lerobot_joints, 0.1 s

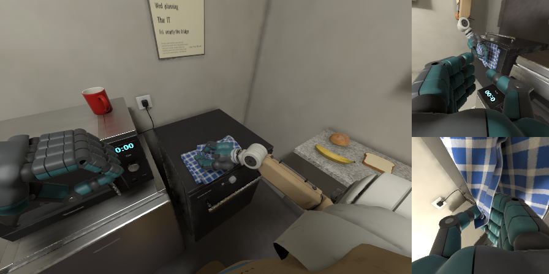R joints -10 39 124 44 -48 -150, 510 -295 87, 78 32 -53, -62 37 -69, 0, tips 0 -13 181, 43 7 184, 14 7 184, -14 7 184, -43 7 184. L joints 33 34 132 94 -91 -12, 391 48 340, 8 -85 -52, -10 51 -86, 26, tips 0 27 180, 43 -24 183, 14 -24 183, -14 -24 183, -43 -24 183. Torso joints 545. Head -31 39. Camera 93 -46 604, 66 -40 -63, -52 -85 0
{"right_j1.pos": -10.4, "right_j2.pos": 38.6, "right_j3.pos": 124.2, "right_j4.pos": 44.4, "right_j5.pos": -48.1, "right_j6.pos": -149.8, "right_grip.pos": 0, "right_thumb_x.pos": 0.0, "right_thumb_y.pos": -13.0, "right_thumb_z.pos": 180.7, "right_index_x.pos": 42.7, "right_index_y.pos": 7.3, "right_index_z.pos": 183.6, "right_middle_x.pos": 14.2, "right_middle_y.pos": 7.4, "right_middle_z.pos": 183.6, "right_ring_x.pos": -14.2, "right_ring_y.pos": 7.4, "right_ring_z.pos": 183.7, "right_little_x.pos": -42.7, "right_little_y.pos": 7.3, "right_little_z.pos": 183.6, "left_j1.pos": 32.5, "left_j2.pos": 33.7, "left_j3.pos": 132.1, "left_j4.pos": 93.6, "left_j5.pos": -90.9, "left_j6.pos": -11.8, "left_grip.pos": 17, "left_thumb_x.pos": 0.0, "left_thumb_y.pos": 27.5, "left_thumb_z.pos": 180.2, "left_index_x.pos": 42.7, "left_index_y.pos": -24.3, "left_index_z.pos": 183.3, "left_middle_x.pos": 14.2, "left_middle_y.pos": -24.3, "left_middle_z.pos": 183.3, "left_ring_x.pos": -14.2, "left_ring_y.pos": -24.3, "left_ring_z.pos": 183.3, "left_little_x.pos": -42.7, "left_little_y.pos": -24.3, "left_little_z.pos": 183.3, "t1.pos": 544.6, "pan.pos": -31.5, "tilt.pos": 39.0}

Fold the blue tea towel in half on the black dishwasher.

{"right_j1.pos": -11.5, "right_j2.pos": 36.6, "right_j3.pos": 126.1, "right_j4.pos": 41.9, "right_j5.pos": -52.6, "right_j6.pos": -154.0, "right_grip.pos": 0, "right_thumb_x.pos": 0.0, "right_thumb_y.pos": 10.8, "right_thumb_z.pos": 168.3, "right_index_x.pos": 42.7, "right_index_y.pos": -3.0, "right_index_z.pos": 179.0, "right_middle_x.pos": 14.2, "right_middle_y.pos": -3.0, "right_middle_z.pos": 179.0, "right_ring_x.pos": -14.2, "right_ring_y.pos": -3.0, "right_ring_z.pos": 179.0, "right_little_x.pos": -42.7, "right_little_y.pos": -3.1, "right_little_z.pos": 178.9, "left_j1.pos": 32.5, "left_j2.pos": 33.7, "left_j3.pos": 132.0, "left_j4.pos": 93.6, "left_j5.pos": -90.9, "left_j6.pos": -11.8, "left_grip.pos": 17, "left_thumb_x.pos": 0.0, "left_thumb_y.pos": 27.5, "left_thumb_z.pos": 180.3, "left_index_x.pos": 42.7, "left_index_y.pos": -24.3, "left_index_z.pos": 183.3, "left_middle_x.pos": 14.2, "left_middle_y.pos": -24.8, "left_middle_z.pos": 183.3, "left_ring_x.pos": -14.2, "left_ring_y.pos": -24.8, "left_ring_z.pos": 183.3, "left_little_x.pos": -42.7, "left_little_y.pos": -24.3, "left_little_z.pos": 183.3, "t1.pos": 544.6, "pan.pos": -31.4, "tilt.pos": 39.0}
